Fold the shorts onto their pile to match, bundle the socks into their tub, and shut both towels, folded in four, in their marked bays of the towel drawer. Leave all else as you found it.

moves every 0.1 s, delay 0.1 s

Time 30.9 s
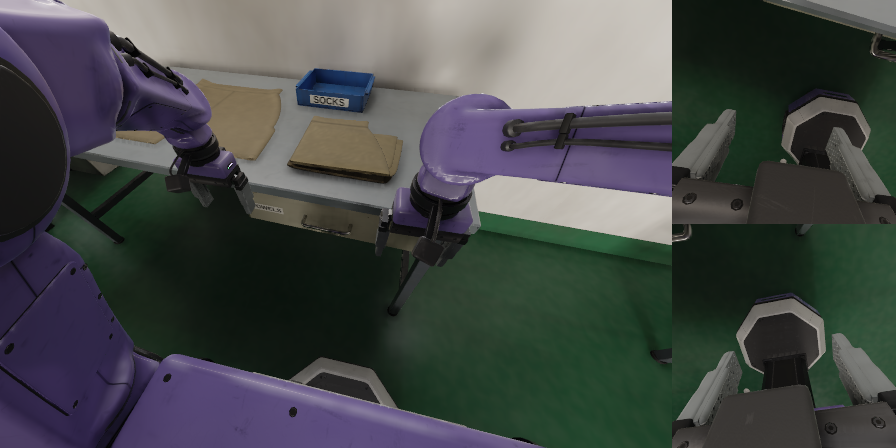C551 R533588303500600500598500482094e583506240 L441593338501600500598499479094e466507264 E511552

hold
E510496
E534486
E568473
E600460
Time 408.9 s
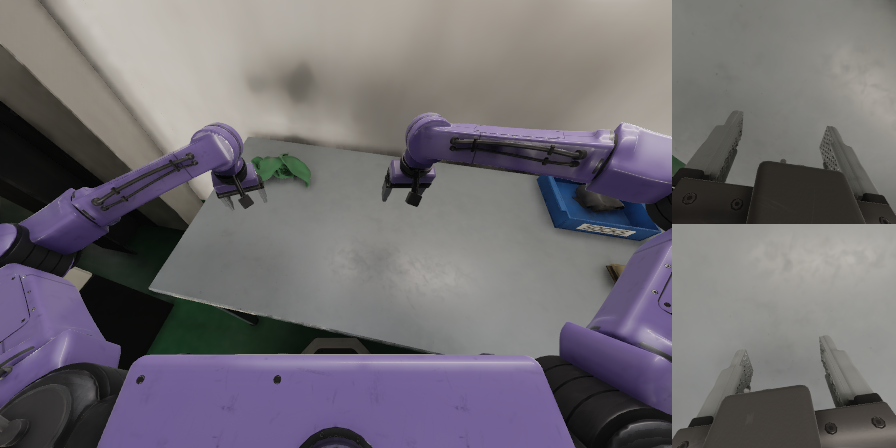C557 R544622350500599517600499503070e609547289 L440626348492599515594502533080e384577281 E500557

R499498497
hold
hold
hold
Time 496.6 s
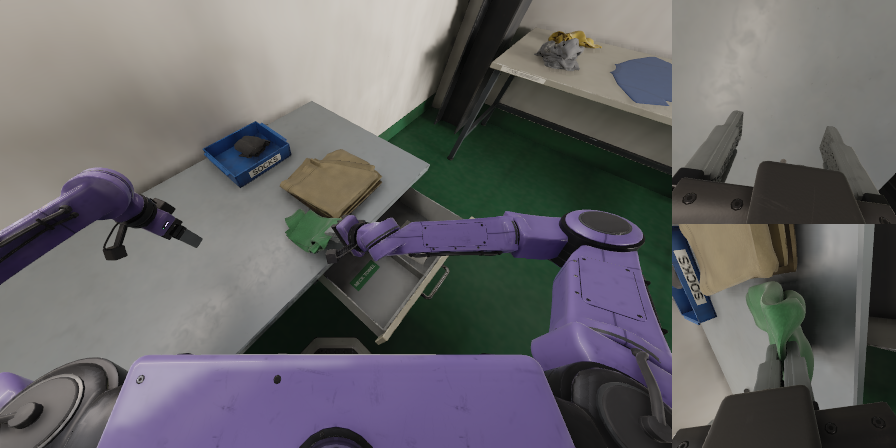C557 R497639333447570547553571453007e608584295 L404631325507599514590500456080e369571239 E500557

L521513524502523499500
L522512524502523499500
L522511524502523499500
L523512524502524499500
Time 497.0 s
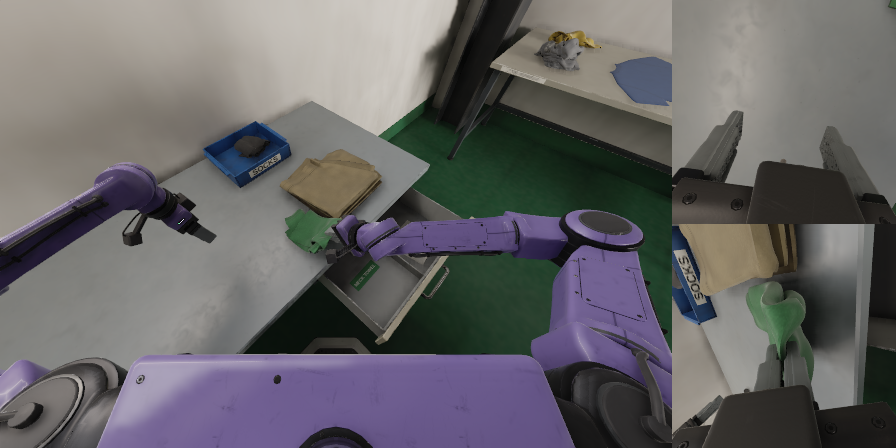C557 R497639333447570547553571453007e608584295 L411635333512598513574500433080e369575249 E500557

L523512525503524499500
L524513526503523499500
L524514527503523499500
L525514528503523499500e513516533
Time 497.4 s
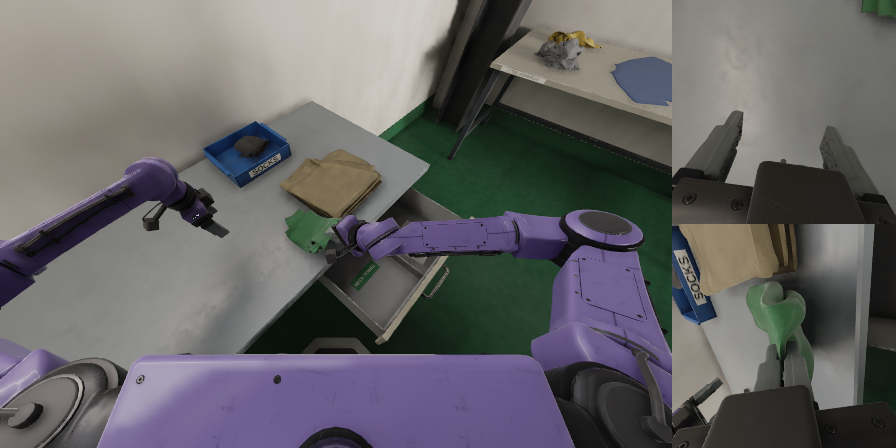C557 R497639333447570547553571453007e608584295 L419639342516598512554501416080e372578259 E500557

L526514529502524499500e515518533
L528514530502524499500
L529515530502523499500
L529514531503523499500
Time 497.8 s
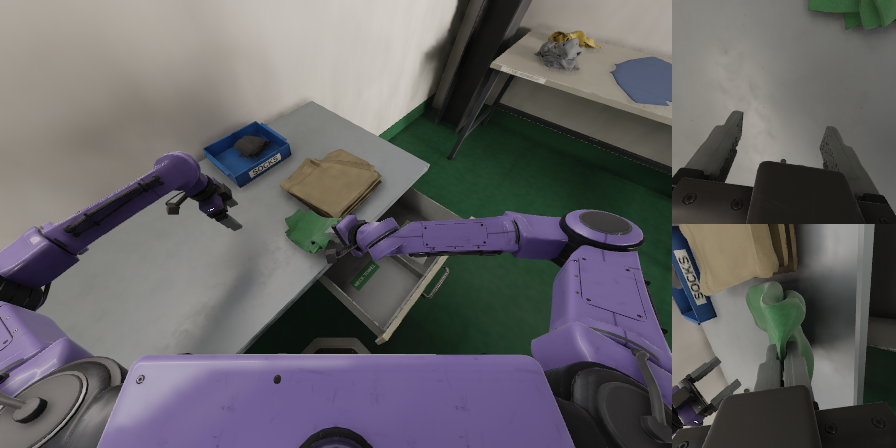C557 R497639333447570547553571453007e608584295 L427644351521597509529503404080e378584271 E500557

L528513530503522500500
L520508522503516500500
hold
R500500499
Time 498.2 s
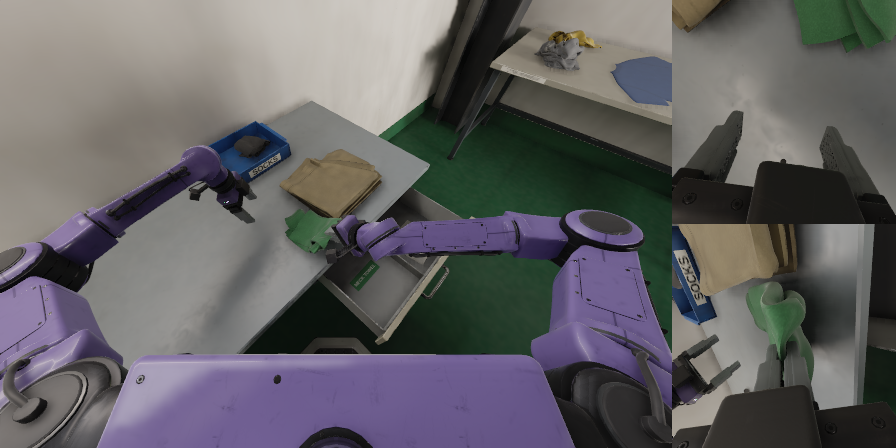C557 R497639333447570547553571453007e608584295 L435648359522597507509505400080e384587280 E500557

hold
hold
hold
hold
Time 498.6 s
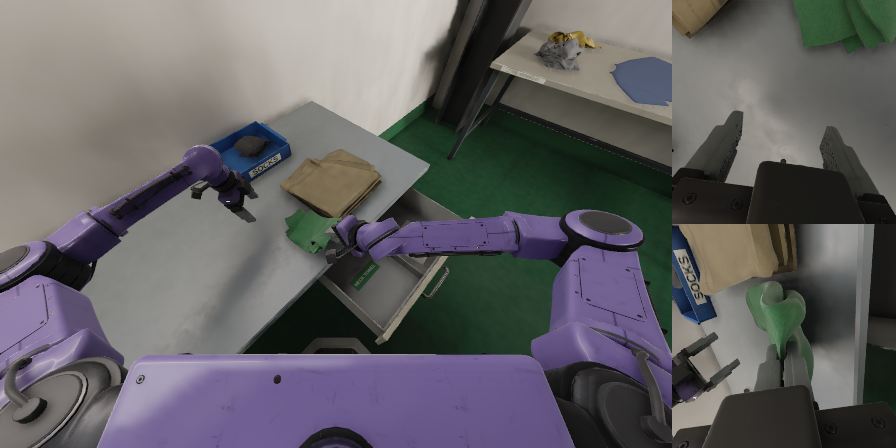C557 R497639333447570547553571453007e608584295 L435647359522597507508506400080e384587280 E500557

R490489506497500497500 L490495492499497501503
R480477512495500495500 L479489485499494501495
R472467517494500493500 L470485479499491502500
R471466518493500492500e464472524 L467485478499490502500
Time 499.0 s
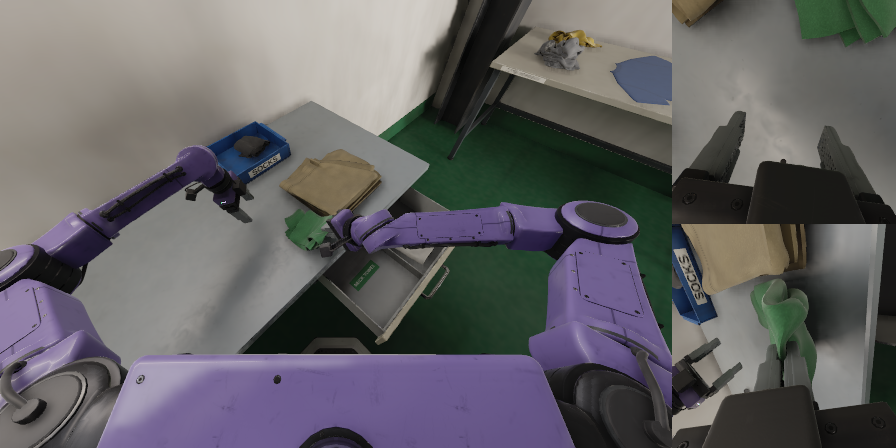C557 R492634336450574545556567451007e602579300 L429645356521597508514505401075e380585275 E500557

R472466518493500492500 L469486478499490503500e483492472
R475467517493500493500 L472487479499491503496e485492473
R477469515493500493500 L475488480499491503500
R479471513494500493500 L477489482499491502500
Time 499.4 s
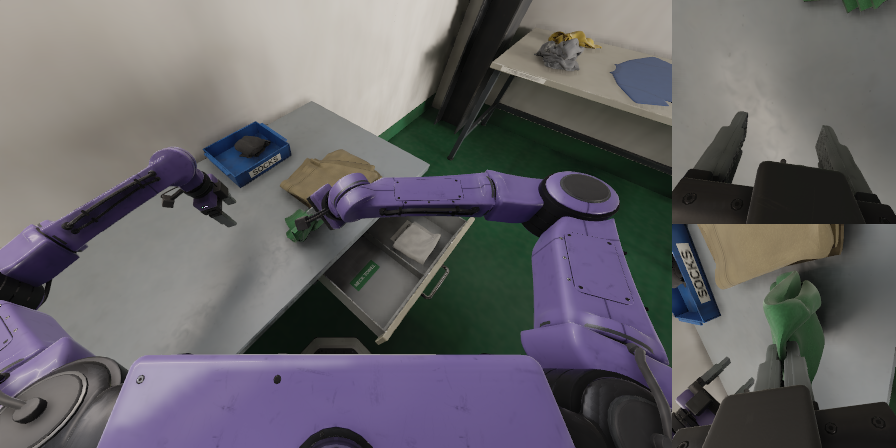C557 R483623342456581539561558446007e590571306 L420641349517598509524505403071e375582266 E500557

R481474511495498492500 L480491484499491502500
R483477510496496492500 L482493485499491502497
R485479508498490491500 L484494487499493502500
R487480507501484491500e479492504 L486495487499495501500
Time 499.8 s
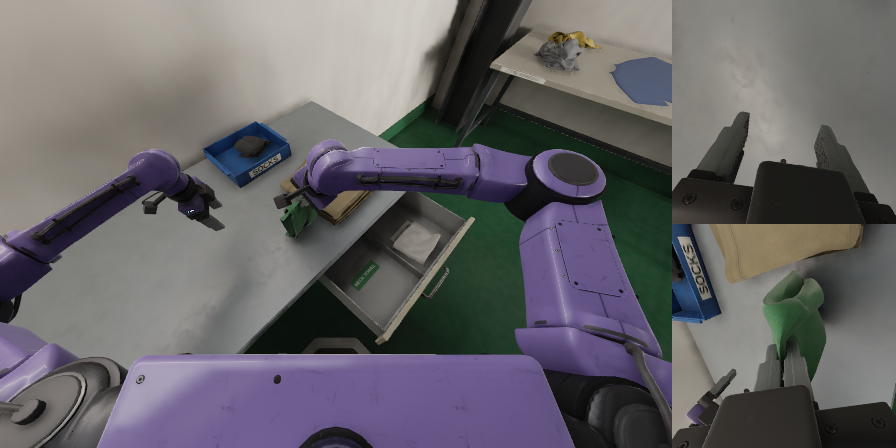C557 R477616345463587533568550446007e581564309 L414638344514599510534505406068e373579260 E500557

R488481506503479491500e482495503 L488496488499496501500
R489481505504478491500e483498503 L489496489499496500500
R490482505505477490500 L490496490499496501500
R490483505505477490500 L491496491499496501496
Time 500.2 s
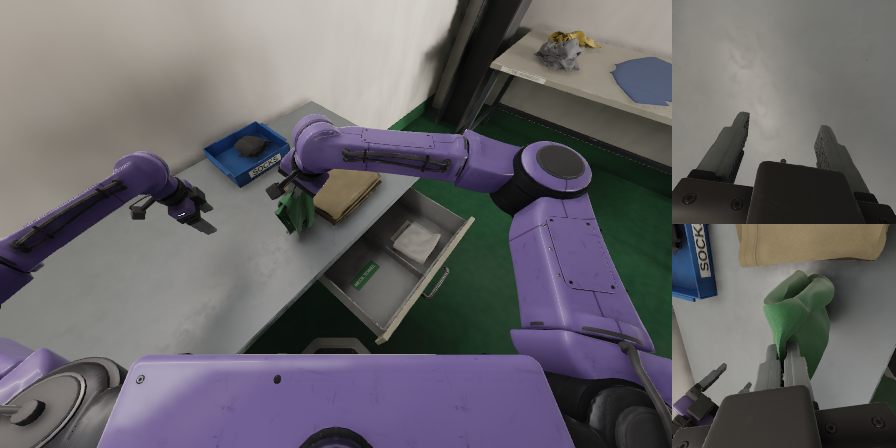C557 R473609347465589528583543466007e575562310 L410637340513599510538504408068e371577256 E500557

R491484505505477490500 L491497491499496501500
R492484505505477491500 L492497491499496500500
R492485505505477491500e483498501 L492497491499496500500
R493487505505477491500e482499501 L493497492499496500500
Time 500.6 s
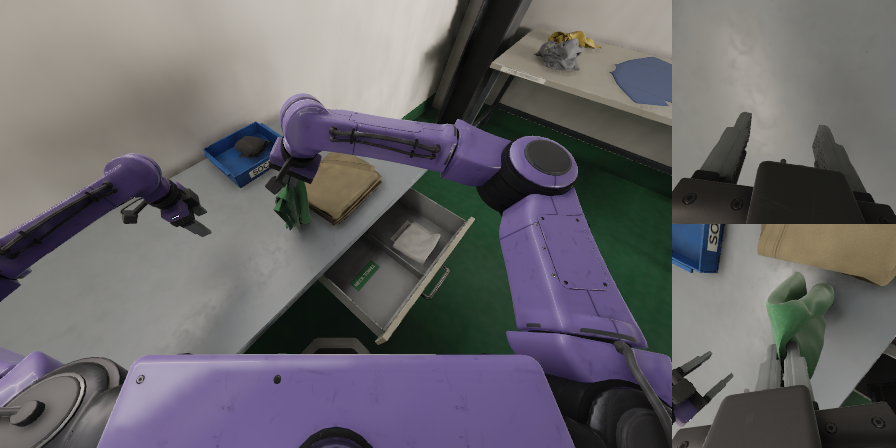C557 R470604348468592524593535491007e569560310 L407636337512599510543504410064e370576253 E500557

R493489504505478490500e480501501 L494497492499497501500
R494490504505478490500e481498500 L494497493500496501496
R494492503505478490500e481499500 L494498494500496501500
R494493502505477490500 L494498494500496500500
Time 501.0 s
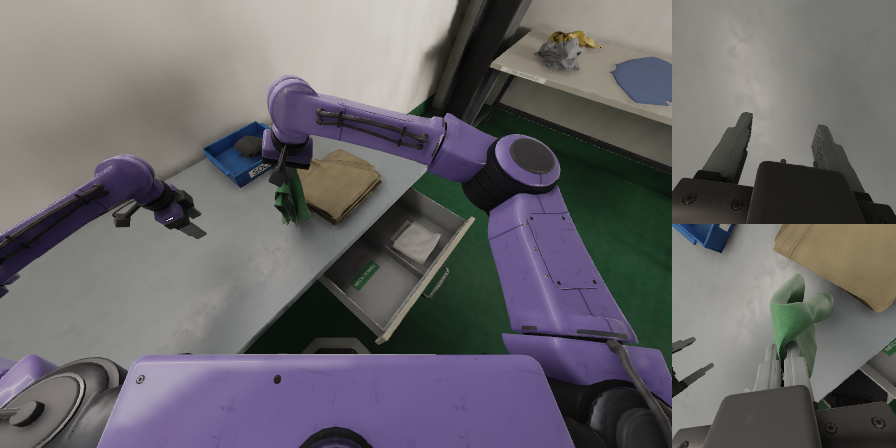C557 R468601349472594521595524517007e563560310 L405634335510599510547504412060e370575250 E500557

R494495503505477491500 L495498494499496500500
R495497504506477492500 L495499493499496500500
R495498504508478494500 L495499494499497501500
R495499504509478495500 L495499494499497501500
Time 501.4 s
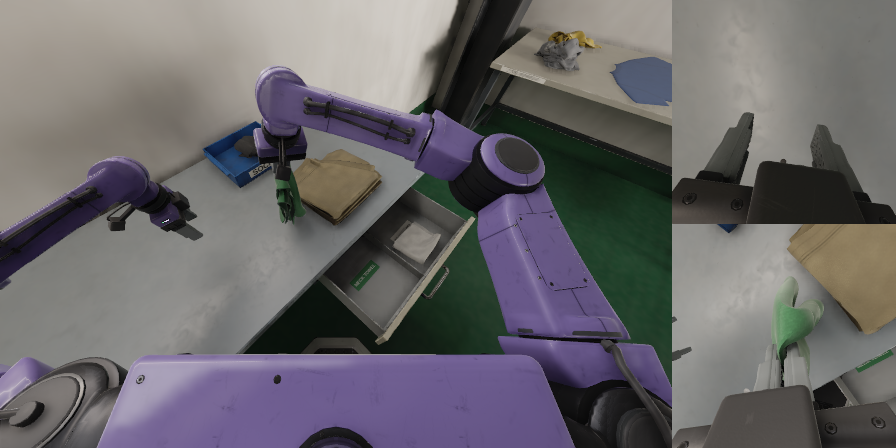C557 R466600350476595521590514542007e559560310 L403634333510599509550503414060e369574248 E500557

R494499504510478496500e496507501 L496498495499497500500
R494499504510477496500e497508501 L497498495499497500500
R494499504510477496500e498508501 L497499495499497500500
R495499504510477496500e499508501 L496499495499497500500
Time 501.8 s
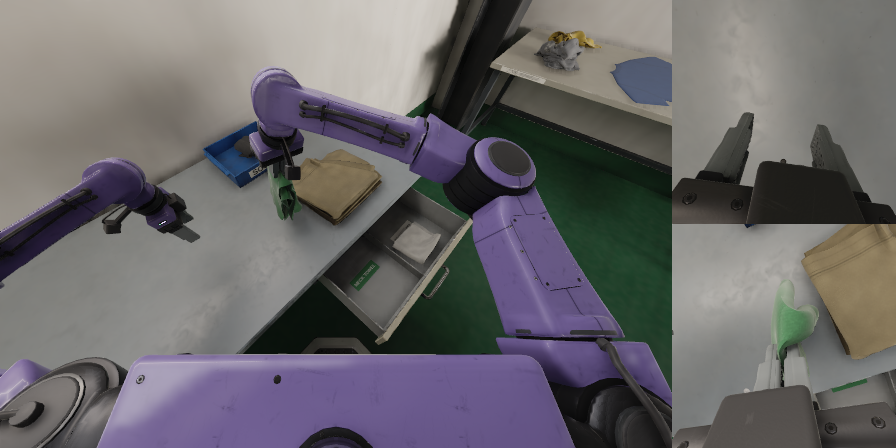C557 R464600351474593525576504565007e557562310 L402634331509599509553502415060e369574246 E500557

R495499503510478496500e499508501 L496499496499497500500
R496499502510478496500 L496498496499497500500
R496499503510477496500 L496498497500497500500
R496499503510477496500 L497498497500497500500
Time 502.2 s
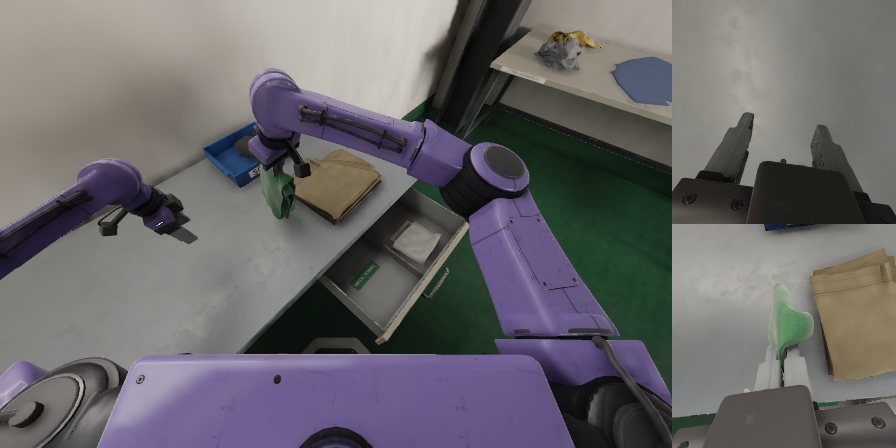C557 R462600352472592528557493582007e557564310 L400633330509599508556502417060e369573245 E500557

R496499503510477496500 L497499497499497500500
R496499503510478496500e501509501 L498499497499497500500
R496499503510478496500 L497500496499496501500
R495499504510477496500 L498500496499496501500
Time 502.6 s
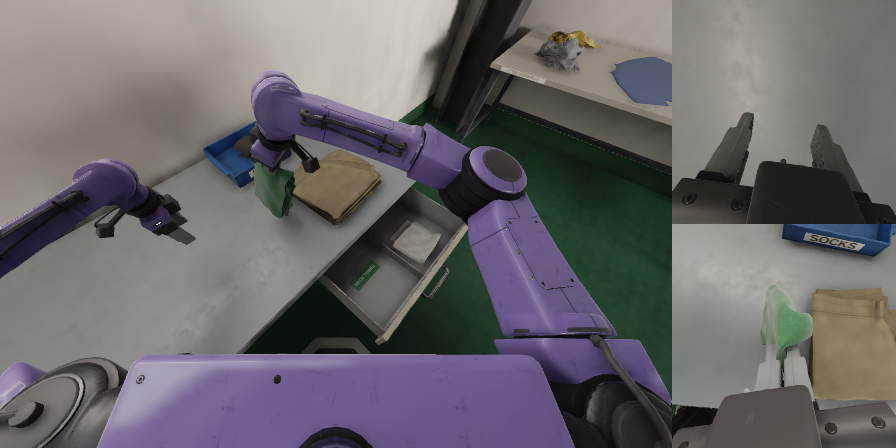C557 R461600353468590531535481592007e558567311 L399633329508599508559501419060e369573244 E500557

R494499503510477496500 L498500496499497500500
R494499504510477497500 L497499497499497500500
R494499503511478497500e500508501 L497499498499497500500
R494499504511478497500e499510501 L498499498500497500500
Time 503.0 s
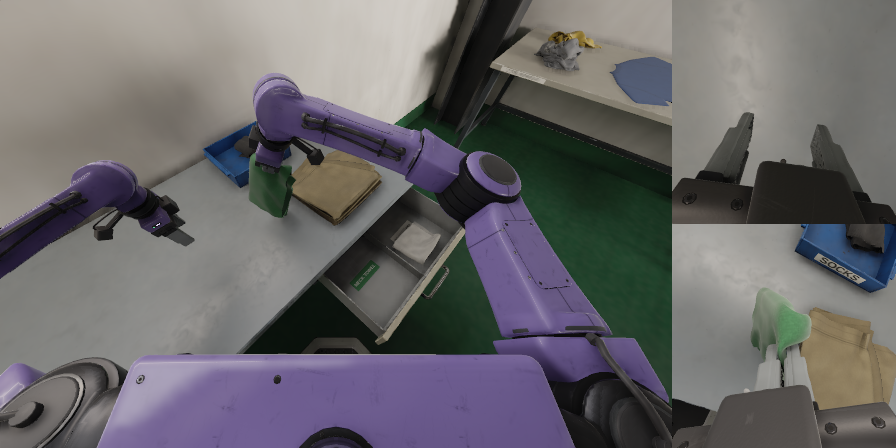C557 R460600354464588532509469595007e558569311 L398633328508599507562501422060e369573243 E500557

R493499505514480497500e499510501 L498500497500496500500
R492499506517482498500e502510501 L499500497500496500500
R491501506519484498500 L498500497
R491502507520484499500 L498499498500497500500
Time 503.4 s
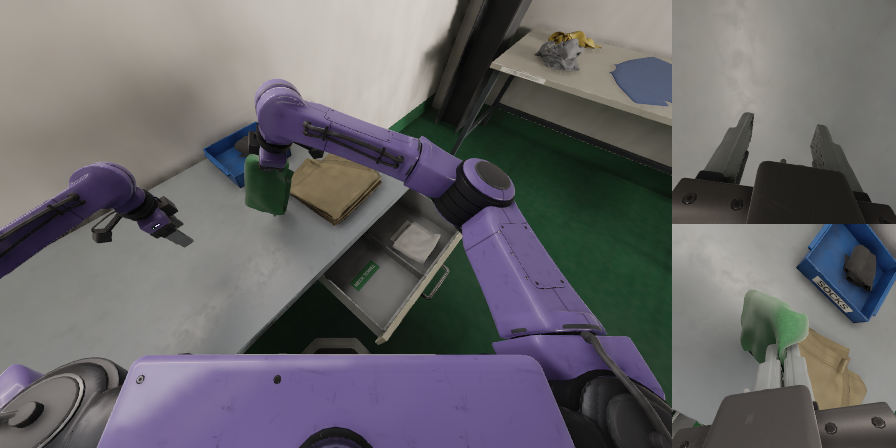C557 R457600356459583538488454588007e558572311 L398633327507599507565500424060e369572242 E500557

R491503507520484499500 L498500498500497500500
R491504507520484499500 L499500498499496499500
R490505507520485499500e505513500 L499500498499496499500
R490506506520485499500e504515500 L499499498
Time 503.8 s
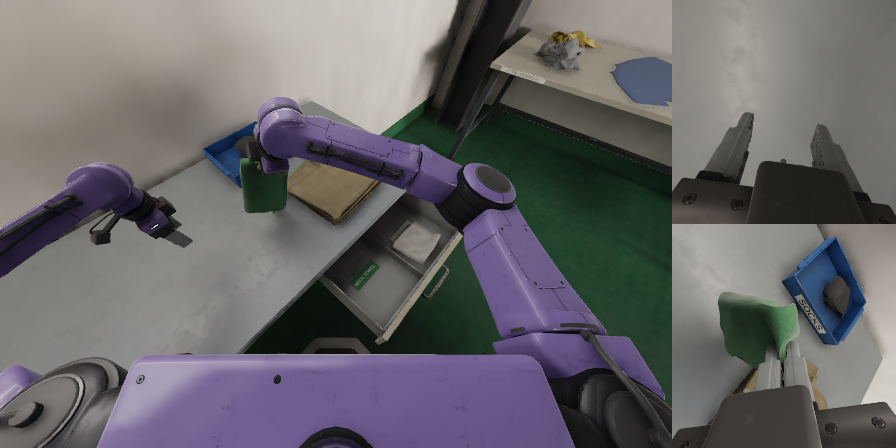C557 R454601358452574548473436572007e560575311 L397633326508599507568500427060e369572241 E500557

R490506507519485499500 L499499498500497500500
R490506507520484499500 L499500498500497500500
R490506507520484499500 L499500498500496500500
R490507506519485499500 L499500498500496500500
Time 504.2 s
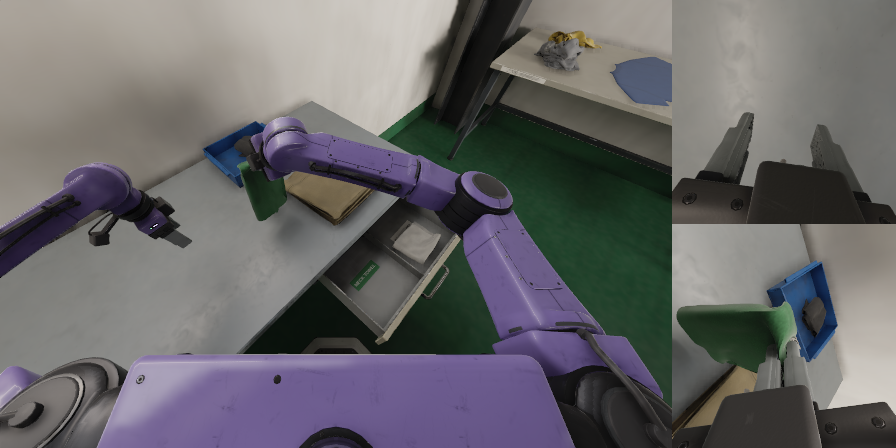C557 R451604361444563554461423551007e562579311 L397633326508599507571499430060e369572241 E500557

R493504504514489499500
R496502502
hold
hold
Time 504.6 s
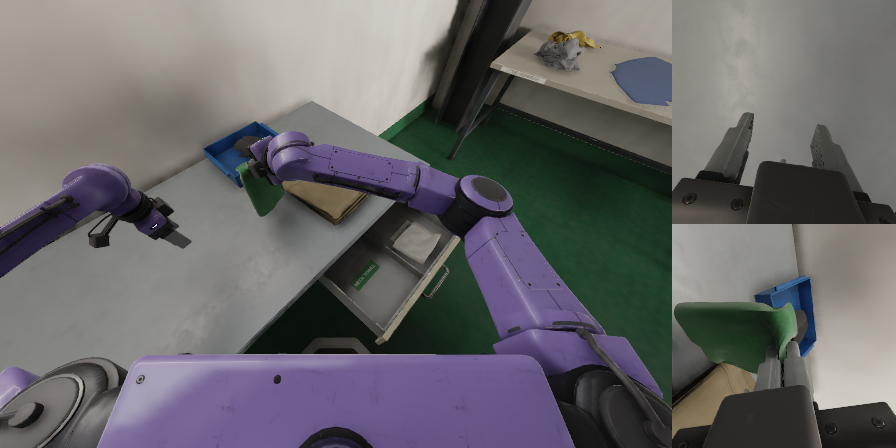C557 R449605362440557555457418537007e563580311 L396633325508599507573499431060e369572240 E500557

hold
hold
hold
hold
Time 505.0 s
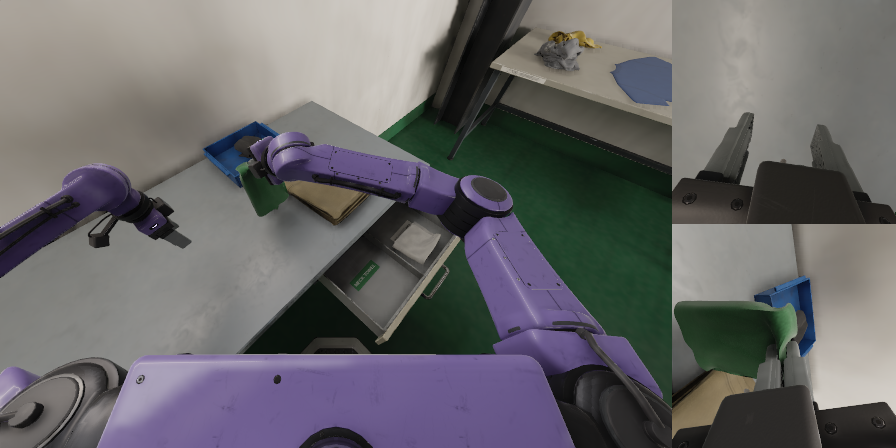C557 R449605362440557555457418537007e563580311 L396633325508599507573499431060e369572240 E500557

hold
hold
hold
hold
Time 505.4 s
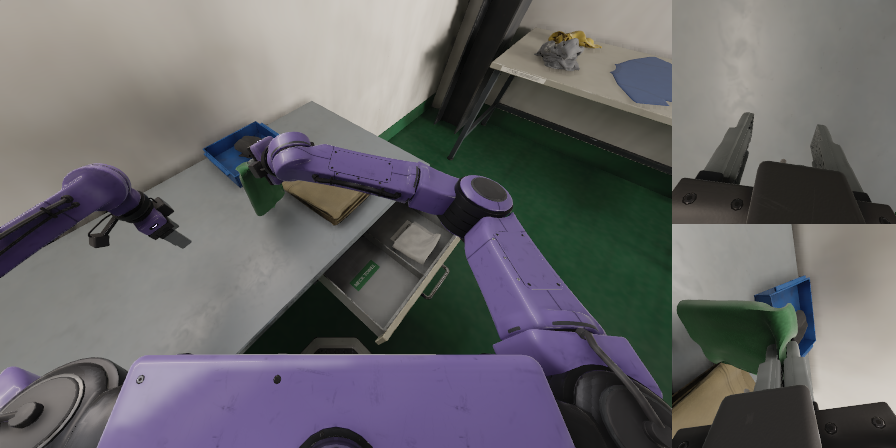C557 R449605362440557555457418537007e563580311 L397633325508599507573499431060e369572240 E500557

hold
hold
hold
hold
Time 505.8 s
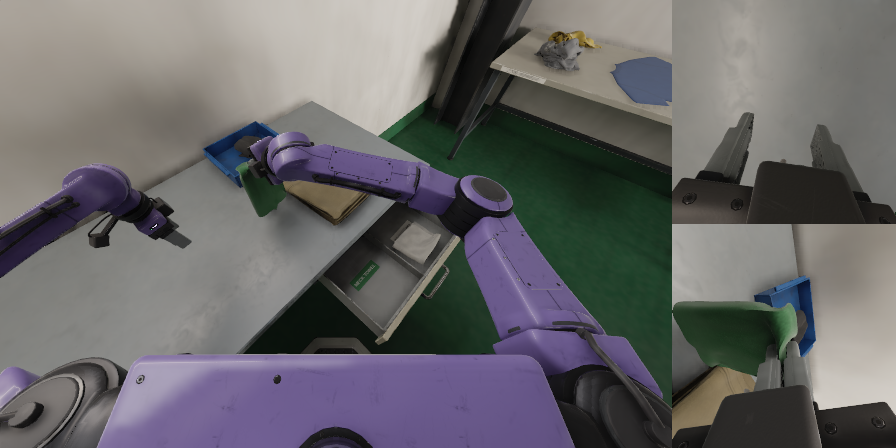C557 R449605362440557555457418537007e563580311 L397633325508599507573499431060e369572240 E500557

hold
R494510506501500501500e492509499
R488520512502500502500e486514498
R486526513e485516497
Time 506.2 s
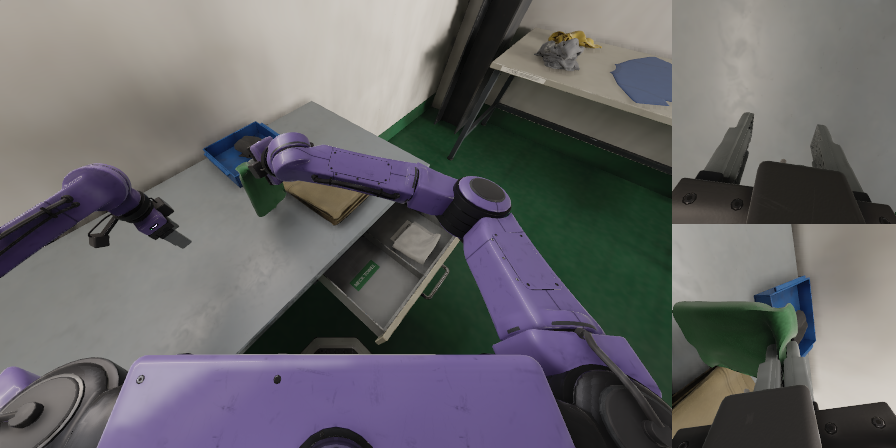C557 R447607364439557556457418537007e561582311 L396633325508599507573499431060e368572240 E500557

R489524510503500502500e489514497
R498520502e498513498
R505517494
R514514488
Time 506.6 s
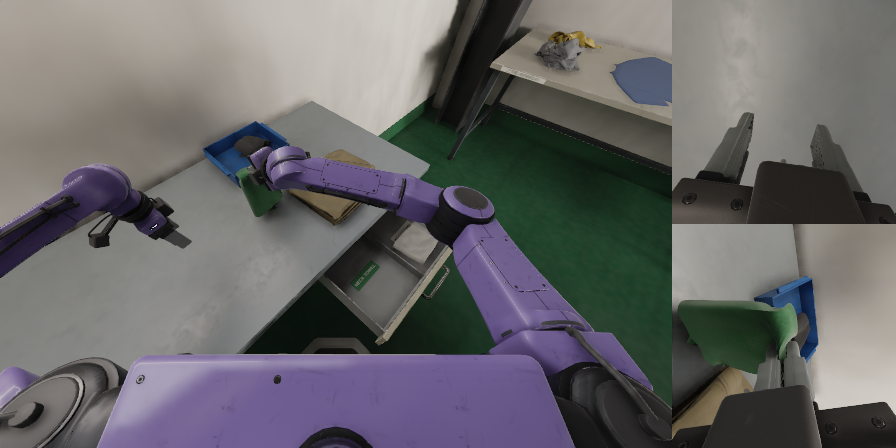C557 R445615366438555557459416536007e560587310 L397633325508599507573499431060e369572240 E500557

R519513484
R522513482500500500500
R523513481
R525512480499499499500e527509496
